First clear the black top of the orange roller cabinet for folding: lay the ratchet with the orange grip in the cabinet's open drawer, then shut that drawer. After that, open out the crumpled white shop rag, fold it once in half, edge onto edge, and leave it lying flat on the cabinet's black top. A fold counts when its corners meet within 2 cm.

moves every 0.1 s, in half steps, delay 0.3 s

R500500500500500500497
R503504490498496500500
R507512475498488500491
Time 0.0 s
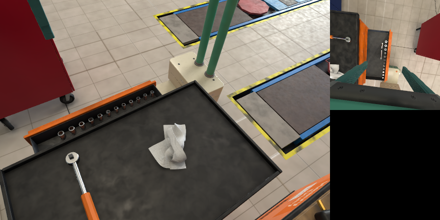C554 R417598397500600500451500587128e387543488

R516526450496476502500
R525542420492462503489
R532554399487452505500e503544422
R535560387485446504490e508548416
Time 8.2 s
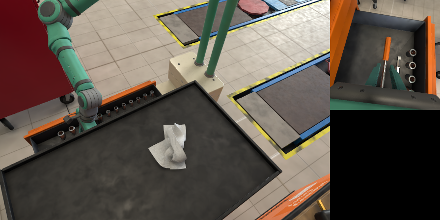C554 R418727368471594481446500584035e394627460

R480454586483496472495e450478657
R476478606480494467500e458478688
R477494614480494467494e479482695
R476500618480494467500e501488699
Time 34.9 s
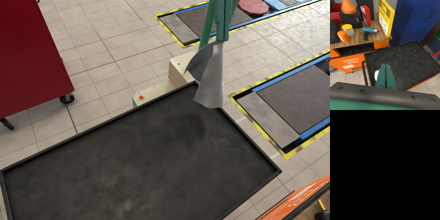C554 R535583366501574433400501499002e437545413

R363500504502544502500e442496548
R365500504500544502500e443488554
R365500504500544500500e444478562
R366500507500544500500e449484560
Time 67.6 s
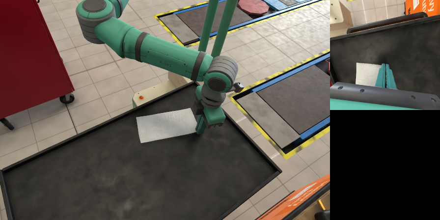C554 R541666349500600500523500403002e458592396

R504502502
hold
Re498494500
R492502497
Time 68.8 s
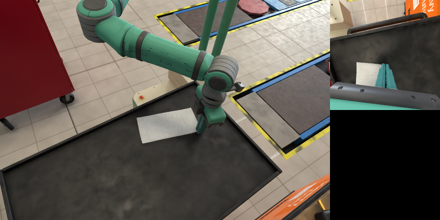C554 R542664349500600500523500403002e457590396

R487408476500500500540e504448500
R487408476500500500540e504450500
R486420480500500500540e506456503
R494442485500500500532
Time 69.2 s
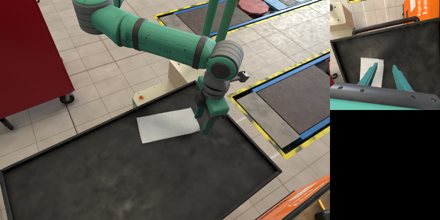C554 R540648346500600500522500403071e457580396

R499466492
R500486496
hold
R494500499500500500500
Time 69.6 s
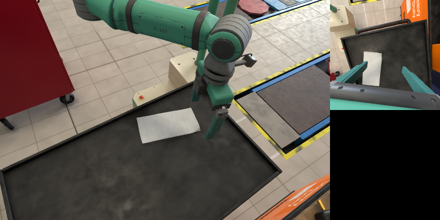C554 R538633342500600500522500402128e459573397

R490500497
R492500497
hold
hold
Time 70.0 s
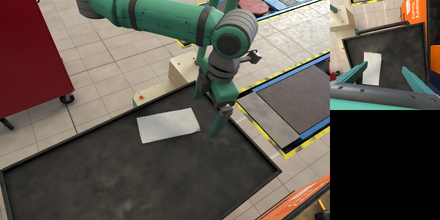C554 R538632342500600500523500403128e459573397

hold
hold
hold
R504500502
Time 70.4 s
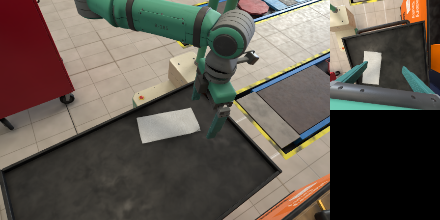C554 R537632341500600500522500403128e458573397

R506500503
hold
hold
hold
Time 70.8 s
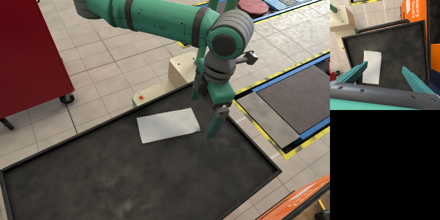C554 R536632341500600500522500403128e458573397

hold
R506500503
R502500500
R494500497
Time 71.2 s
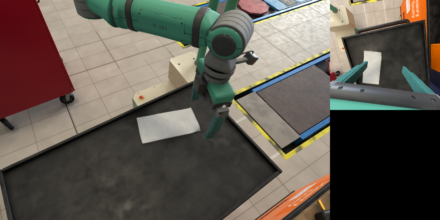C554 R537632342500600500522500403128e459573397

R492498497
R496498500
hold
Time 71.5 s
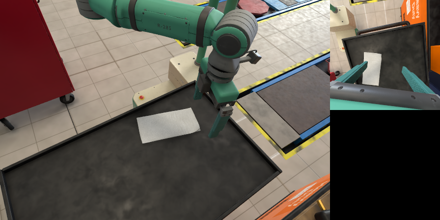C554 R538633342500600500523500403128e459574397

hold
R500500500
hold
R502500500
R504500502
hold
hold
R502500500
R504500500
R508500503
hold
hold
R494498497
R490498497
R492500497
R496500500
R498500500
hold
hold
hold
hold
hold
hold
hold
hold
R513500506
R510500503
R500500500
R488498497
hold
R496500500
hold
hold
hold
hold
hold
Re502492500
hold
R502498500
R500498500
hold
hold
R506500501
R502500500
R496500500
R490500497
R494500497
hold
R498500500
hold
hold
hold
hold
hold
hold
R507498505
R509498505
R510500503
R502500500
R496500498
R492498497
R492500499
R494500499
hold
hold
hold
hold
hold
hold
R506500503
R508498503
R506500503
R506500503
R504500500
R498498498
R492498497
R492500499
R494500499
hold
hold
R500500500
hold
hold
hold
hold
hold
hold
hold
hold
R510500503
R508500503
R496500500
hold
R496500498
hold
hold
hold
hold
R502498502
R504498502
R504500502
hold
hold
hold
hold
hold
hold
hold
R496498498
R494498497
hold
hold
hold
hold
hold
Re504492500
R506500503
R504500502
R502500500
R504500500
R506498503
R500498500
R494498499
R490500497
R494500499
hold
R498500500
done
